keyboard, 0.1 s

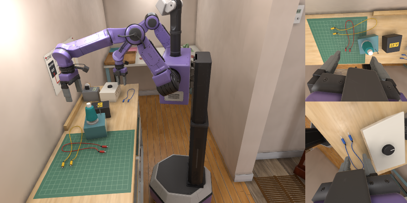R -264 637 1410, 0 100 0, -95 0 31, 40. L -419 461 911, 0 100 0, 18 0 98, 94. Base. Camera 770, -3 50 87, 100 5 0

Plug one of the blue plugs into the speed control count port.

R> d1 f16 s7 q3
